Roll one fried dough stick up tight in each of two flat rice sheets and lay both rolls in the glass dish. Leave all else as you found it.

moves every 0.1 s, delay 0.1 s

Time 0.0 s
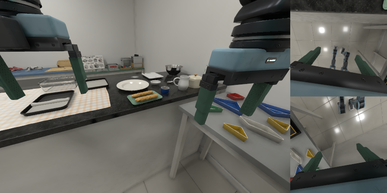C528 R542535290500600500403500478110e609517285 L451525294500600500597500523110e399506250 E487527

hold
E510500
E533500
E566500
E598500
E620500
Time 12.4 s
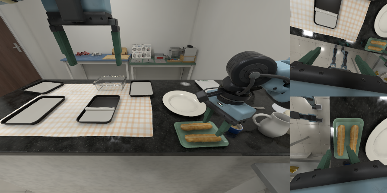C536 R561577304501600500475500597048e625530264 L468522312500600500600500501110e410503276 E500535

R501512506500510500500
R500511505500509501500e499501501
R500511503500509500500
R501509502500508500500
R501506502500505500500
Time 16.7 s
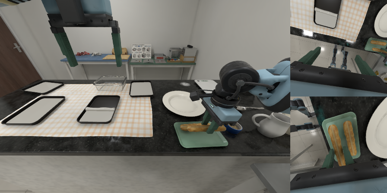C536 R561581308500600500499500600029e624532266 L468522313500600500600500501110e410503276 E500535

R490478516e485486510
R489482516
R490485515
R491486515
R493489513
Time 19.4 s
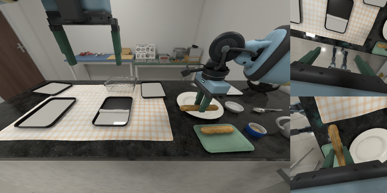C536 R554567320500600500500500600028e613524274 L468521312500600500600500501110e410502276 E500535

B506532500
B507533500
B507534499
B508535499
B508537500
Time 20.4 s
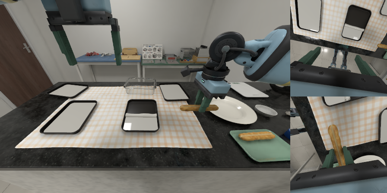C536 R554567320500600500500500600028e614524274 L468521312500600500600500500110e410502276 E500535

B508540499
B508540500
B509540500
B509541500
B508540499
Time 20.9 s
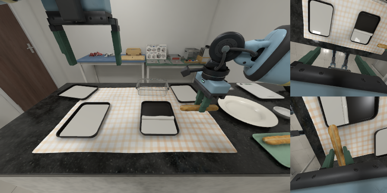C536 R554567320500600500500500600028e613524274 L468521312500600500600500500110e410503276 E500535

B508540499
B508539500
B508539500
B508538500
B508538500
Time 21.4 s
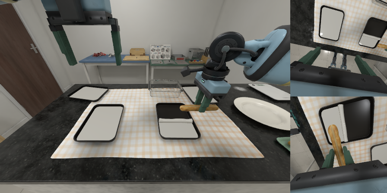C536 R554567320500600500500500600028e613524274 L468521312500600500600500500110e410502276 E500535

B508537500
B508536499
B507534499
B507533500
B507532500
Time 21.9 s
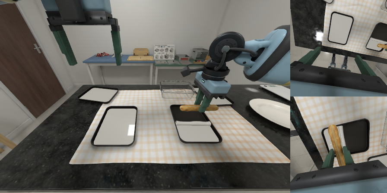C536 R554567320500600500500500600028e614524273 L468521312500600500600500500110e410502276 E500535

B506531500
B506529500
B506527500
B505525499
B505524499
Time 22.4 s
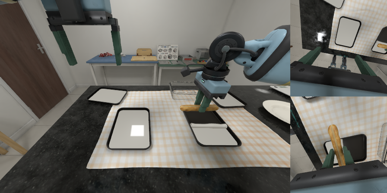C536 R554566320500600500500500600028e614524274 L468521312500600500600500500110e410502276 E500535

B505523500
B504521500
B504518500
B503516500
B503514500
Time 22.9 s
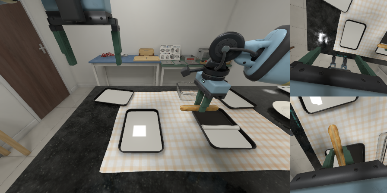C536 R554566320500600500500500600028e614524274 L468521312500600500600500500110e411502276 E500535

B503512500
B502510500
B501508500
B501506500
B501504500
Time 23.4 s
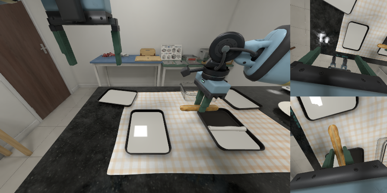C536 R554567320500600500500500600028e614524273 L468522312500600500600500500110e410502276 E500535

hold
hold
hold
hold
hold
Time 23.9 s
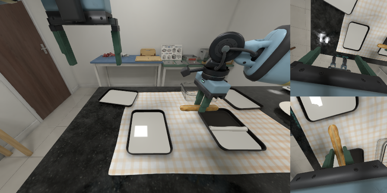C536 R554567320500600500500500600028e613524274 L468521312500600500600500500110e410502276 E500535

hold
R493500497
R486501493
R482501492
R481500492
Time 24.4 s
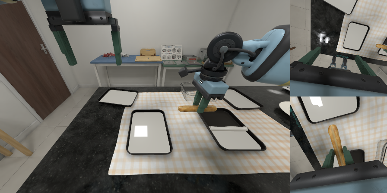C536 R551567318500600500500500600028e612523274 L468521312500600500600500501110e410502276 E500535

R480501491
R479503490
R477504489
R475504488
R474505488e486495507
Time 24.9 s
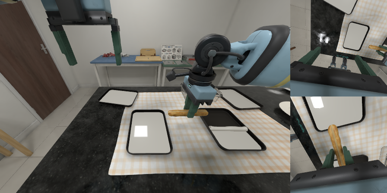C536 R539568313500600500500500600028e607522278 L468521312500600500600500500110e410502276 E500535

R474506487
R474507487
R474508488500500501500
R474509489
R476510490
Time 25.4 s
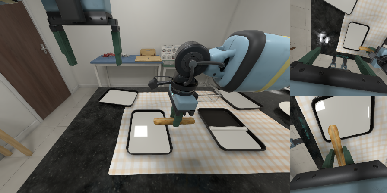C536 R525572306500600500500500600028e598521283 L468522312500600500600500501110e410503276 E500535

R479510490
R481511489
R482511490e485499505
R483512492
R485512493
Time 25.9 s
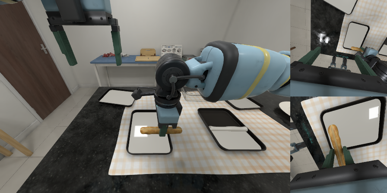C536 R514577301500600500500500600028e589521286 L468521312500600500600500501110e410502276 E500535

R488514493
R490515494
R491515495
R492514495
R493512495
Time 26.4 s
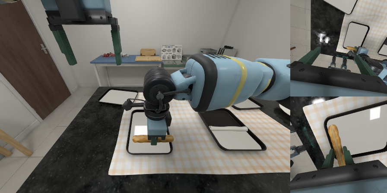C536 R507585297500600500500500600028e583524289 L468521312500600500600500500110e410502276 E500535

R495507497
R498503499
hold
hold
hold
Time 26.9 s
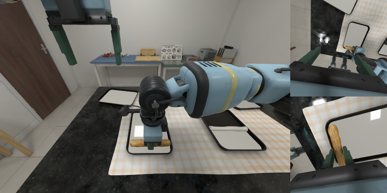C536 R505588296500600500500500600028e581526290 L468521312500600500600500500110e410502276 E500535

R499501500
R499503500
R499505501
R499505501
R499504501
R499503500
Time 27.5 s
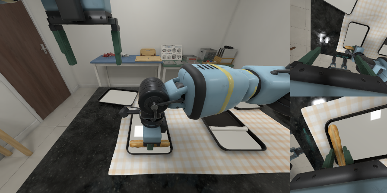C536 R504590296500600500500500600028e581526290 L468521312500600500600500500110e410502276 E500535

R500504500500499500500
R500504500
R500504500
R499505500
R499505501
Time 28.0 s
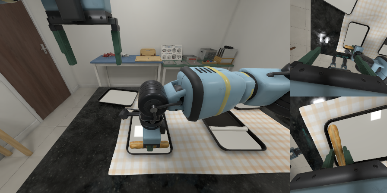C536 R504592296500600500499500600028e581528291 L468521312500600500600500501110e410502276 E500535

R500504501
R500504500
R500504500
R500505500
R501505501
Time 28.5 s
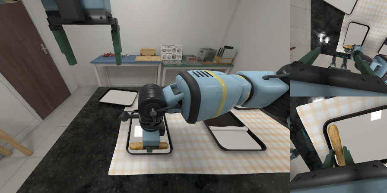C536 R504595296500600500499500600028e580529291 L468521312500600500600500501110e410502276 E500535

R501504500
R501504500
R500500500
hold
hold
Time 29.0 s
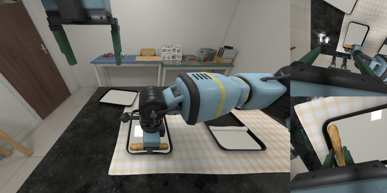C536 R504596296500600500499500600028e580530292 L468521312500600500600500500110e410502276 E500535

hold
hold
hold
R500500501500500499515
R500500501500501499509
hold
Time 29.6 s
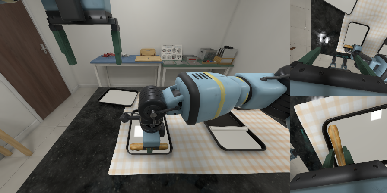C536 R504596296500600500499500600029e580530291 L468521312500600500600500500110e410502276 E500535

R500500500500500500497
R501499500
R501498500501500500497
R500495500
R499493501500500500500
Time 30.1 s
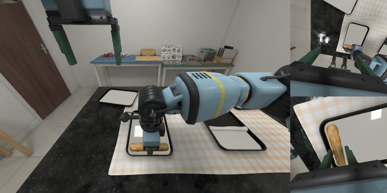C536 R504596297500600500499500600037e580529291 L468521312500600500600500500110e410502276 E500535

R499491501
R499490500
R500490498
R501491497500500500497
R501493497500500500508
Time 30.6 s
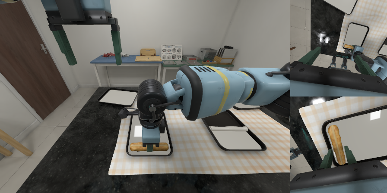C536 R504591296500600500499500600037e580527291 L468521312500600500600500500110e410502276 E500535

R500496497500500500497
R499498497
R499499496
R500499497500500500497
R500500499
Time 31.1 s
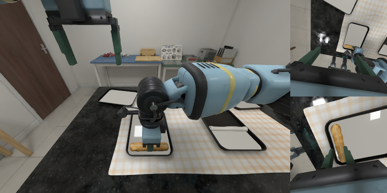C536 R504589295500600501499499600031e580526290 L468521312500600500600500500110e410502276 E500535

R500500500500500500497
hold
R500500500500500500497
hold
R500500500500500500497
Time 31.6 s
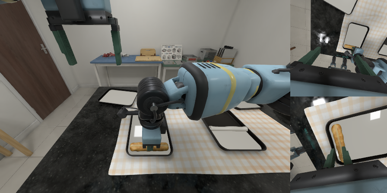C536 R504589294500600501499499600022e580526290 L468521312500600500600500500110e410502276 E500535

hold
R500500500500500500497
hold
R500500500500500500497
hold
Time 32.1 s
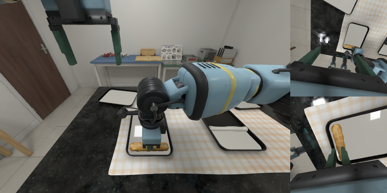C536 R504589294500600501499499600016e580526290 L468521312500600500600500500110e410502276 E500535

R500500500500500500497
R500501500
hold
R500502499
R500502498
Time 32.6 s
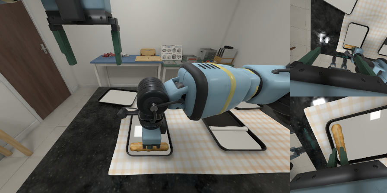C536 R504589294500600501499499600010e580526290 L468521312500600500600500500110e410502276 E500535

R501502499499500501500
R501502500499500501503
R500502500
R499502499500500500497
R499502499
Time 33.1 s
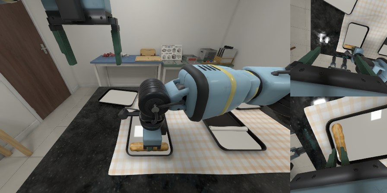C536 R504590294499600500499500600013e581527290 L468521312500600500600500500110e410502276 E500535

R500502500
R500503500
R500503500
R500503500
R500503501
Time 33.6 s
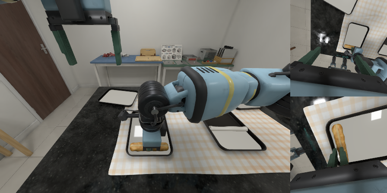C536 R504591294499600500499500600009e581528291 L468521312500600500600500500110e410502276 E500535

hold
R500502500
R500502500
R500502500
R500502500
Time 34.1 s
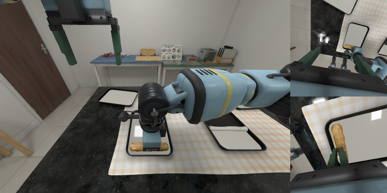C536 R504592294499600500499500600009e581528291 L468521312500600500600500500110e410502276 E500535

R499502500
R500502500
R500500500
hold
hold
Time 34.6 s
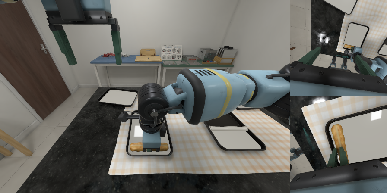C536 R504593294499600500499500600009e581528291 L468521312500600500600500500110e410502276 E500535

hold
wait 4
R500502502
hold
R500501502
R500501503
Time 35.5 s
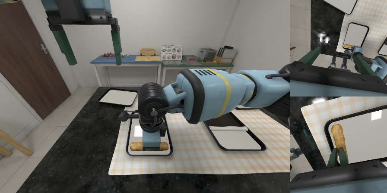C536 R504593295499600500499500600009e581529291 L468521312500600500600500500110e410502276 E500535

R500501503
R500501503
hold
R500502503
R500501503
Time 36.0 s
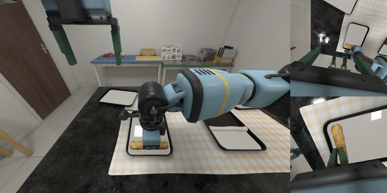C536 R504593296499600500499500600009e581529291 L468521312500600500600500500110e410502276 E500535

R500501503
hold
R500501502
R500502503
R500501503
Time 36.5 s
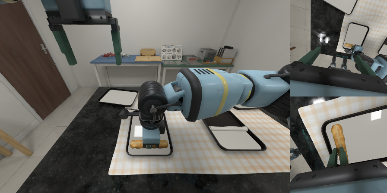C536 R504593297499600500499500600009e580529291 L468521312500600500600500500110e410502276 E500535

R500501503
hold
R500501503
R500502503
R500501503
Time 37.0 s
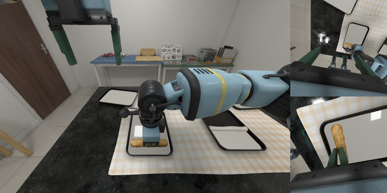C536 R504593298499600500499500600009e580529291 L468521312500600500600500500110e410502276 E500535

R500501503500499499500
hold
R500502502
R500501503
R500501503
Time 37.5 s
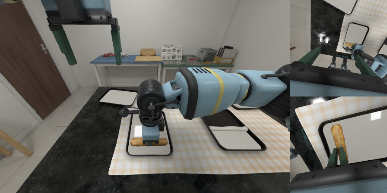C536 R504593299500600500498500600009e580529292 L468521312500600500600500500110e410502276 E500535

R500502503
R500501503
hold
R499501502
R499502503
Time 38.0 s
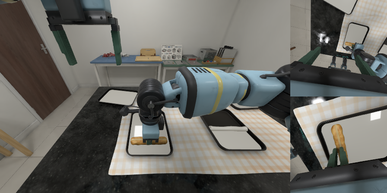C536 R504593300500600500498500600009e580530291 L468521312500600500600500500110e410502276 E500535

R500502502
hold
hold
R499501502
R499501504
R499502506
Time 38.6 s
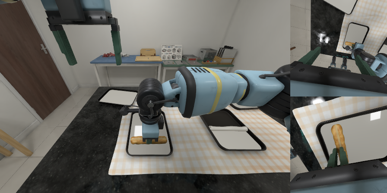C536 R504592301500600500499500600009e579530292 L468521312500600500600500500110e410502276 E500535

R499501506
R500501507
R500501508
R500501509501501501500
R500501508
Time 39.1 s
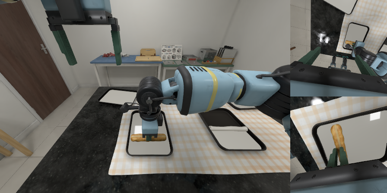C536 R504593305500600500498500600009e579530292 L468521312500600500600500500110e410502276 E500535

R501501507
R501501506
R501501505
R501500504
R500500503
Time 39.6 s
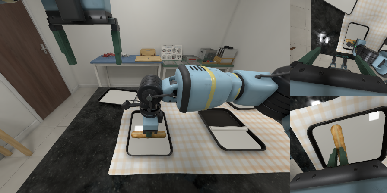C536 R504593308499600500499500600009e579531292 L468521312500600500600500500110e410502276 E500535

hold
hold
hold
hold
R500497500
R500493499
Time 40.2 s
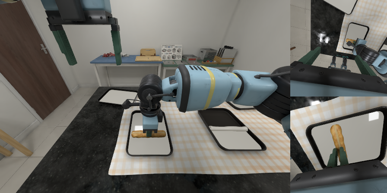C536 R504592308500600500499500600009e579531292 L468521312500600500600500501110e410502276 E500535

R500492498
R500493498500500499515
R500495496
R499496494
R499498490
